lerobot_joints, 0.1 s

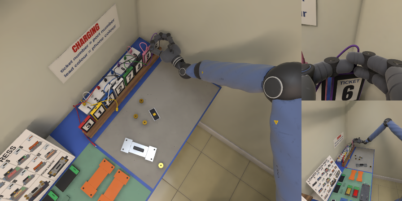R joints 10 118 -89 87 32 -45 -133, 261 -1285 1005, 40 -91 -8, -91 -41 10, 0, tips 0 -8 156, 15 0 157, -15 15 164. Torso joints 595. Base. Camera 427 -610 1880, -8 -35 -94, -98 19 1
{"j1.pos": 9.8, "j2.pos": 118.1, "j3.pos": -89.4, "j4.pos": 86.8, "j5.pos": 31.8, "j6.pos": -44.7, "j7.pos": -132.8, "grip.pos": 0, "thumb_x.pos": 0.0, "thumb_y.pos": -8.3, "thumb_z.pos": 156.2, "index_x.pos": 15.2, "index_y.pos": -0.2, "index_z.pos": 157.1, "middle_x.pos": -15.2, "middle_y.pos": 14.8, "middle_z.pos": 164.1, "t1.pos": 595.2, "forward.pos": 0.0, "left.pos": 0.0, "turn_left.pos": 0.0}

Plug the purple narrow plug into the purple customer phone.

{"j1.pos": 9.9, "j2.pos": 117.9, "j3.pos": -89.4, "j4.pos": 86.8, "j5.pos": 31.6, "j6.pos": -44.5, "j7.pos": -132.6, "grip.pos": 0, "thumb_x.pos": 0.0, "thumb_y.pos": -7.3, "thumb_z.pos": 154.2, "index_x.pos": 15.2, "index_y.pos": 3.7, "index_z.pos": 157.1, "middle_x.pos": -15.2, "middle_y.pos": 6.8, "middle_z.pos": 157.1, "t1.pos": 594.6, "forward.pos": -0.1, "left.pos": -0.3, "turn_left.pos": 0.0}
